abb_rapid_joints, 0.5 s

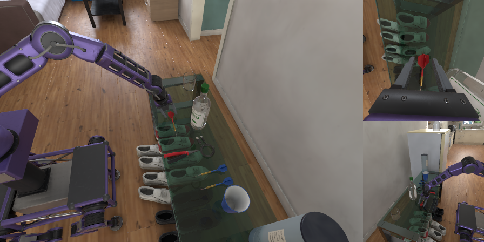R joints -23 64 -18 75 34 28 82, 677 153 27, 29 8 -95, 96 -4 29, 47. Torso joints 55. Camera 554 -433 753, 19 57 -80, 97 -25 4
MoveAbsJ [-23.4,63.9,-17.7,74.7,33.5,28.1,82.0], vmax, fine, tool0;
g_MoveTo 47.1;
Set_torso [55.0];

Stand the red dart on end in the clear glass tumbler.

MoveAbsJ [-23.5,64.0,-17.8,74.5,33.5,28.3,82.1], vmax, fine, tool0;
g_MoveTo 17.1;
